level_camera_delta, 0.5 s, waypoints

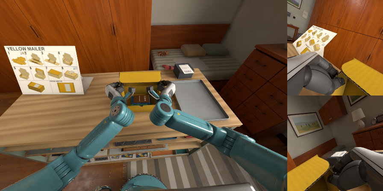R 87 361 406, -33 39 86, 90 -12 41, 0, tips 18 44 123, 21 59 126, 5 56 123. L -122 366 400, 25 40 88, 94 13 -33, 0, tips 24 -45 122, 22 -58 127, 4 -54 123. Base. Head -4 48. Camera 1332, 0 74 67, 100 0 0

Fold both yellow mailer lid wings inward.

R496515484511498500500t504525486i498476489m500498499 L508516487511502500500t500473485i497526488m500504498 B500500500
